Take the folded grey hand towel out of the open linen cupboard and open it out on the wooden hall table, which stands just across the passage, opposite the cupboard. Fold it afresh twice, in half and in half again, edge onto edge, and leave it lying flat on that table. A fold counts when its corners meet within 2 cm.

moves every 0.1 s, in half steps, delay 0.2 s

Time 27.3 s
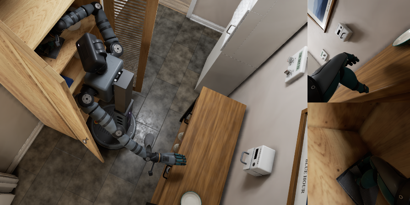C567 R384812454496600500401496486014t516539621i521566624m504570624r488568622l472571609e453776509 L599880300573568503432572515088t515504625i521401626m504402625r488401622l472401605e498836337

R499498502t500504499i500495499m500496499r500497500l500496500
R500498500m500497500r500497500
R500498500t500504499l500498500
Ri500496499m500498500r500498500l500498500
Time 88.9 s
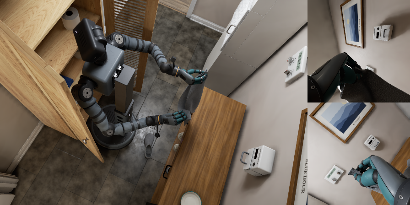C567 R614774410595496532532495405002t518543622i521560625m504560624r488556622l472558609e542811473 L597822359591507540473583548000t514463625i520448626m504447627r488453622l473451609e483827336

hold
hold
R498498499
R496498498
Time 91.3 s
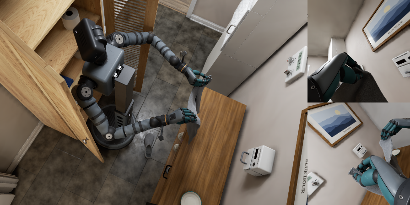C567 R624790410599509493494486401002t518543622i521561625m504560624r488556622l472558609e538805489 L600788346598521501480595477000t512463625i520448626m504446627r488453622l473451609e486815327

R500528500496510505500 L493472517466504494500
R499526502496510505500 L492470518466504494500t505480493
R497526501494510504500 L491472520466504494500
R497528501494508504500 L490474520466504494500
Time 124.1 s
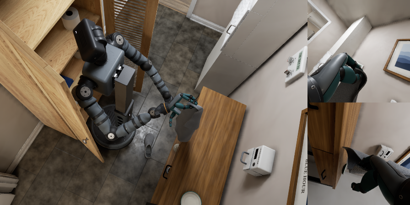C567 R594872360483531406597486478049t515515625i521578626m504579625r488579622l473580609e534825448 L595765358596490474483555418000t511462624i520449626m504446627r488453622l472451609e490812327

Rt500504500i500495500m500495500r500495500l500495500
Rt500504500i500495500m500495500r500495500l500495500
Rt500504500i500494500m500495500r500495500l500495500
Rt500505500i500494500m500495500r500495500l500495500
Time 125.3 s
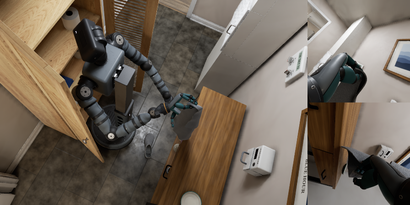C567 R594872360483531406597486478014t515531625i521559626m504561625r488561622l473563609e534825448 L595765358596490474483555418000t511462624i520449626m504446627r488453622l472451609e490812327

Rt500506500i500493500m500495500r500495500l500495500
Rt500506500i500493499m500494500r500495500l500495500
Rt500507499i500493498m500494499r500494500l500495500
Rm500494499r500494500l500495500
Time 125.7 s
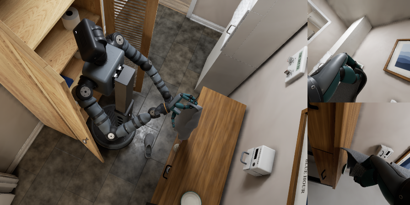C567 R594872360483531406597486478003t515535626i521552626m504554626r488555622l473556609e534825448 L595765358596490474483555418000t511462624i520449626m504446627r488453622l472451609e490812327

Rt499505499i500496499m500493499r500494500l500495500
Rt500512497i499493498m500497499
Rt501519494i499489496m501495497
Rt501525491i498486495m501494496
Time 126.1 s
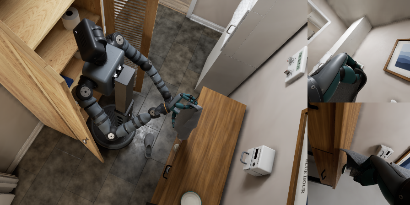C567 R594872360483531406597486478002t516535626i522552626m503552627r487549622l473551609e534825448 L595765358596490474483555418000t511463624i520449626m504446627r488453622l472451609e490812327

hold
hold
hold
hold
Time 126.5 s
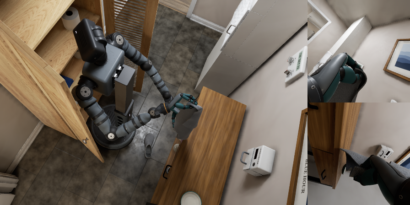C567 R594872360483531406597486478001t515536626i521551626m504552627r487548622l473549609e534825448 L595765358596490474483555418000t511463624i520449626m504446627r488453622l472451609e490812327

hold
hold
hold
hold
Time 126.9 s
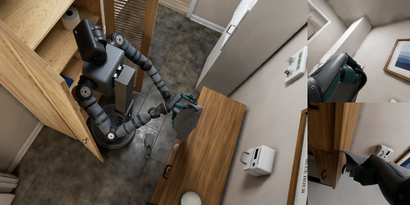C567 R594872360483531406597486478001t515536626i521551626m504552627r487548622l473549609e534825448 L595765358596490474483555418000t511463624i520449626m504446627r488453622l472451609e490812327

hold
hold
hold
hold
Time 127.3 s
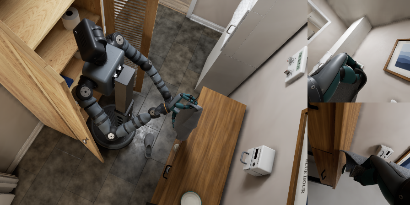C567 R594872360483531406597486478001t515536626i521551626m504552627r487548622l473549609e534825448 L595765358596490474483555418000t511463624i520449626m504446627r488453622l472451609e490812327

hold
hold
hold
hold
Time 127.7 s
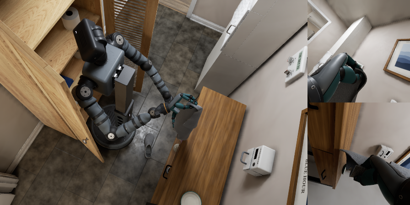C567 R594872360483531406597486478001t515536626i521551626m504552627r487548622l473549609e534825448 L595765358596490474483555418000t511463624i520449626m504446627r488453622l472451609e490812327

R498494506499500497500 L496500500
R503480529496494490500 L495508491504506500500e498506504
R510464554493490480500r500499499e481524559 L493514480512512498500e496518509
R516454565493488475500 L493518475513514499500
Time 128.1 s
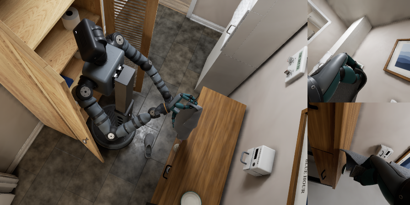C567 R594871361484530406596484479001t515536626i521551626m504552627r487548622l473549609e534826452 L594765357596490473483555418000t511462624i520449626m504446627r488453622l472451609e489812327

R517450563491488475500 L496518474513516499500
R516450561491488475500 L498518473513516499500e500522520
R515450556493488475500 L500520470513514499500e500514515
R515448552493488475500 L501518468513514499500e501512513
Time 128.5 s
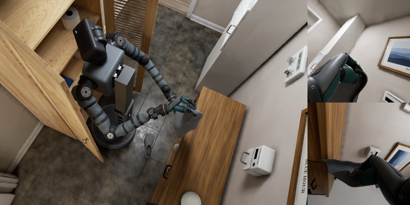C567 R599861375499527404593466489001t515536626i521551626m504552627r487547621l473549609e528831465 L594770351592493462474563427000t511463625i520449626m504446627r488453622l472451609e488817330

R514448549491488475500e491500531 L501516468513516499500e503510512
R515446547493488475500e496496531 L501514468512514498500e505504509
R515442547496486474500e495496526 L501514466512512498500e503500503
R514438545499484471500e494496524 L505514463512508498500e503496499
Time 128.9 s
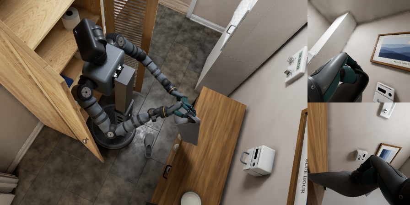C567 R603849386512520403586449500001t515536626i521551626m504553627r487547621l473549609e525831473 L594774344587497451467570437000t511463625i520449626m504446627r488453622l472451609e488819332

R515434541502482470500e496494520 L508512460510504498500e504492495
R517430537504482469500e501492518 L510510456510504498500e505488493
R517428537504482469500e506488516 L512510455510504498500e507486494
R518428534504480469500e511486511 L515512454510502498500e509482493
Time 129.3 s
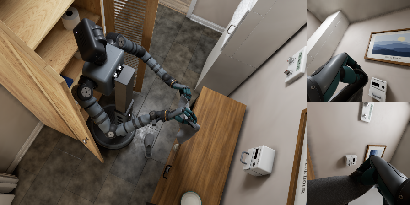C567 R608835396528516405572432510001t515537626i521551626m503553627r487547621l473549609e524830479 L596777335585500447465576444000t512463625i520449626m504447627r488453622l472451609e488818331

R518436529503482471500e513486505 L515510459508502497500e511480494
R510460517501490481500e511492500 L506506474505502498500
Re505498498 L499500491
R497498501501498498500
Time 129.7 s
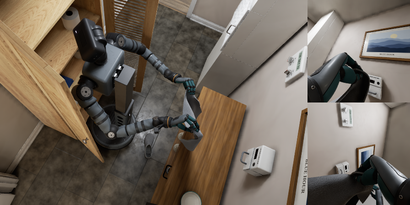C567 R613821403543511411554417516001t514537626i521551626m503553627r487547621l473549609e525828481 L600780326584502445466580450000t512463625i520449626m504447627r488453622l472451609e490815330

hold
hold
hold
hold
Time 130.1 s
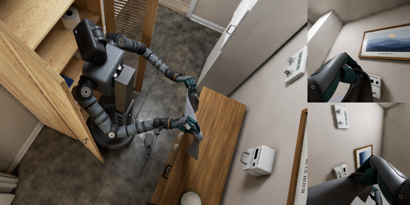C567 R613820404545511411553417516001t514537626i521551626m503553627r487547621l473549609e525828481 L600780325584502445466580451000t512463625i520449626m504447627r488453622l472451609e490815330

R496500498
R497500497
hold
hold
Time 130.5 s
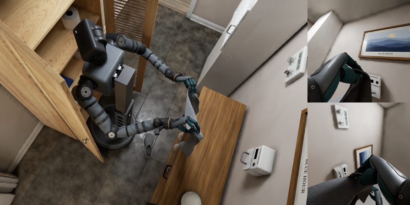C567 R613820403545511411553417516001t514537626i521551626m503553627r487547621l473549609e525828481 L600780325584502445466580451000t512463625i520449626m504447627r488453622l472451609e490815330

hold
hold
hold
hold
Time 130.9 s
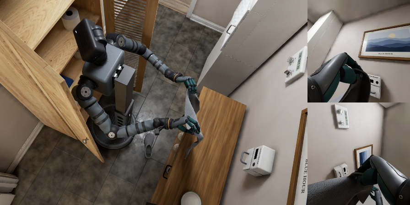C567 R613820403545511411553417516001t514537626i521551626m503553627r487547621l473549609e525828481 L600780325584502445466580451000t512463625i520449626m504447627r488453622l472451609e490815330

hold
hold
hold
hold
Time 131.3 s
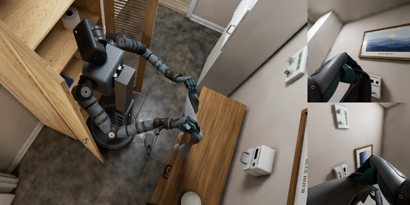C567 R613820403545511411553417516001t514537626i521551626m503553627r487547621l473549609e525828481 L600780325584502445466580451000t512463625i520449626m504447627r488453622l472451609e490815330

hold
hold
hold
hold
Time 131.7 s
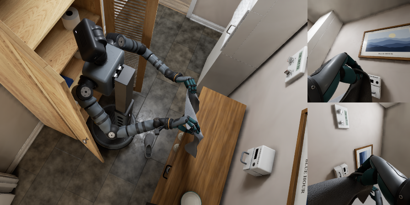C567 R613820403545511411553417516001t514537626i521551626m503553627r487547621l473549609e525828481 L600780325584502445466580451000t512463625i520449626m504447627r488453622l472451609e490815330

hold
hold
hold
hold
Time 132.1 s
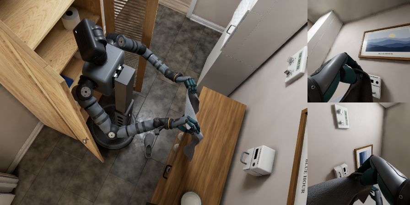C567 R613820403545511411553417516001t514537626i521551626m503553627r487547621l473549609e525828481 L600780325584502445466580451000t512463625i520449626m504447627r488453622l472451609e490815330

hold
hold
hold
hold
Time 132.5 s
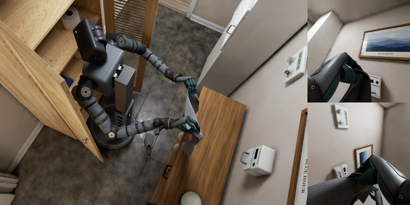C567 R613820403545511411553417516001t514537626i521551626m503553627r487547621l473549609e525828481 L600780325584502445466580451000t512463625i520449626m504447627r488453622l472451609e490815330

hold
hold
hold
hold
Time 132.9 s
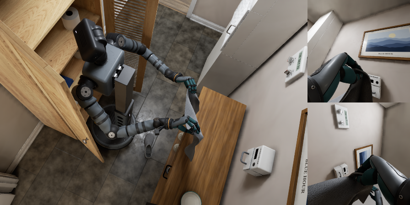C567 R613820403545511411553417516001t514537626i521551626m503553627r487547621l473549609e525828481 L600780325584502445466580451000t512463625i520449626m504447627r488453622l472451609e490815330

hold
hold
hold
hold
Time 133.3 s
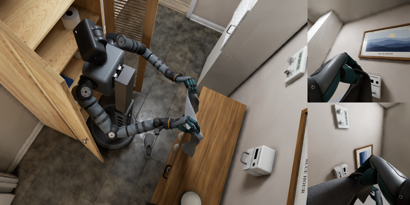C567 R613820403545511411553417516001t514537626i521551626m503553627r487547621l473549609e525828481 L600780325584502445466580451000t512463625i520449626m504447627r488453622l472451609e490815330

hold
hold
hold
hold
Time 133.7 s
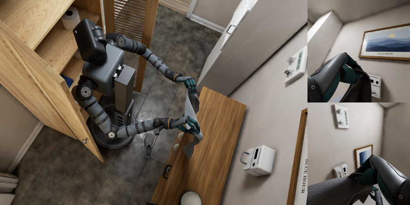C567 R613820403545511411553417516001t514537626i521551626m503553627r487547621l473549609e525828481 L600780325584502445466580451000t512463625i520449626m504447627r488453622l472451609e490815330

hold
hold
hold
hold
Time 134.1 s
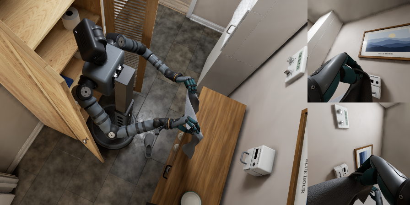C567 R613820403545511411553417516001t514537626i521551626m503553627r487547621l473549609e525828481 L600780325584502445466580451000t512463625i520449626m504447627r488453622l472451609e490815330

hold
hold
hold
hold
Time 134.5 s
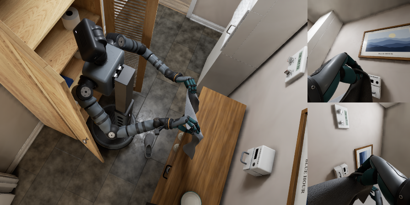C567 R613820403545511411553417516001t514537626i521551626m503553627r487547621l473549609e525828481 L600780325584502445466580451000t512463625i520449626m504447627r488453622l472451609e490815330

hold
hold
hold
R512470512506492490500e514486502 L506508492509498499500
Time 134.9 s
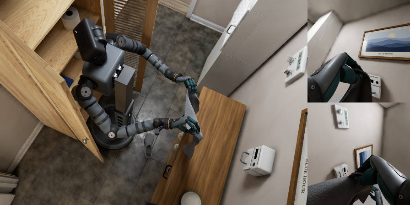C567 R613820403545511411553417516001t514537626i521551626m503553627r487547621l473549609e525828481 L600780325584502445466580451000t512463625i520449626m504447627r488453622l472451609e490815330

R529444523512484481500e524474504 L514518482517496501500
R538438523516480478500e530470500 L516522478520496500500
R540446519516478477500e532474492 L515524476520496500500
R538456512516478477500e531478483 L513524473520496500500
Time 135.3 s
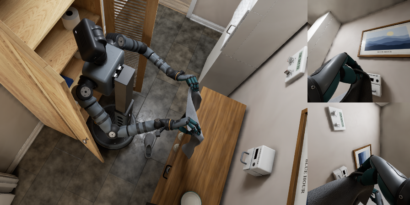C567 R618813406552511416544411515001t514537626i521551626m503553627r487547621l473549609e529824482 L603783323585507447466584457000t512463625i520449626m504447627r488453622l472451609e491814331

R536466502516480478500e531480474 L512526472520496500500
R536480491520482483500e529480467 L509528473521494502500
R537490485524482489500e530480465 L508530471523494503500
R537494479526482496500e528478464 L507532468522496505500
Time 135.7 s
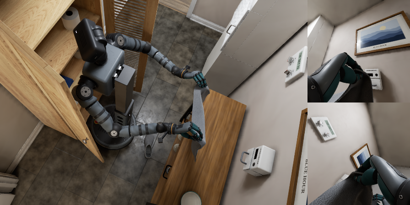C567 R628805409567512427526404508001t514537626i521551626m503553627r487547621l473549609e535820477 L607789317586514452468589469000t512463625i520449626m504447627r488453622l472451609e493813332

R541496476529482499500e528476460 L507532468522496505500
R543498475530484500500 L504534465524496506500
R546502474530484502500 L502538464523496507500
R549504471530482502500 L501540461523494507500
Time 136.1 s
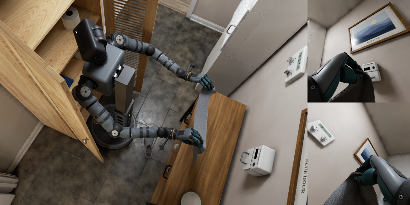C567 R640805404577525442523403489001t514536626i521551626m503553627r487547621l473549609e541815469 L610798309587527460465592485000t513463625i520449626m504447627r488453622l472451609e494811331

R547508470528484501500 L500536463522496505500
R527504481519490501500 L497522477514498504500
R504498495
hold
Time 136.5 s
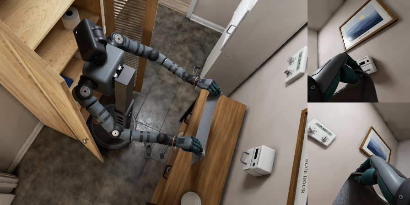C567 R650807398582535456525407474001t514536626i521551626m503553627r487547621l473549609e545809456 L611806302587535466462592497000t513463625i520449626m504447627r488453622l472451609e495808330

hold
hold
R496500500
hold
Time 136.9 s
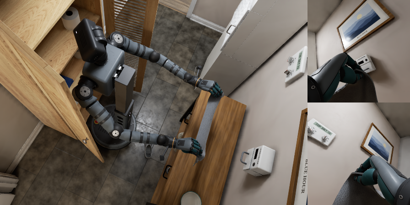C567 R651806398583536457526407473001t514536626i521551626m503553627r487547622l473549609e545809456 L610806302587536467461592498000t513463625i520449626m504447627r488453622l472451609e495808330

L496498505
hold
L494498504
hold
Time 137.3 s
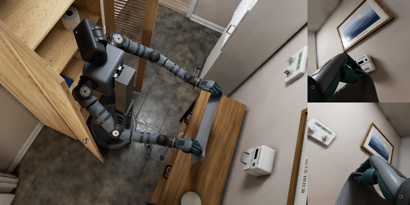C567 R651807398583536457526407473001t514536626i521551626m503553627r487547622l473549609e545808456 L611807302587536467461592498000t513463625i520449626m504447627r488453622l472451609e495808330

hold
hold
E491501
E473502
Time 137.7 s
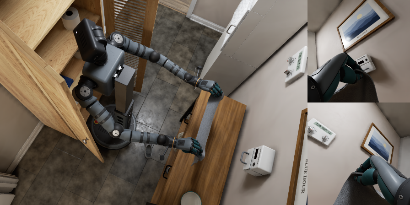C567 R651807398583536457526407473001t514536626i521551626m503553627r487547622l473549609e545808456 L611807302587536467461592497000t513463625i520449626m504447627r488453622l472451609e495808330

E448505
E421508
E396510
E374512
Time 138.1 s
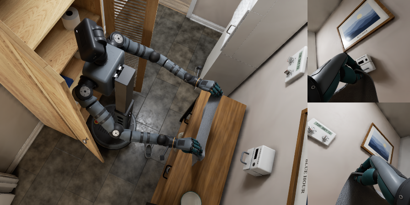C567 R651807398583536457526407473001t514536626i521551626m503553627r487547622l473549609e545808456 L611807302587536467461592498000t513463625i520449626m504447627r488453622l472451609e495808330

E356514
E341516
E331517
E326517
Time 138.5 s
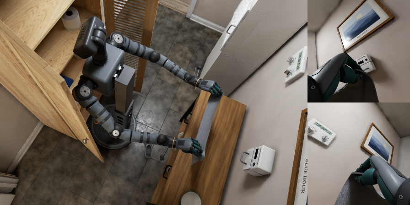C567 R651807398583536457526407473001t514536626i521551626m503553627r487547622l473549609e545808456 L611807302587536467461592498000t513463625i520449626m504447627r488453622l472451609e495808330

E327517
E332517
E343516
E358514
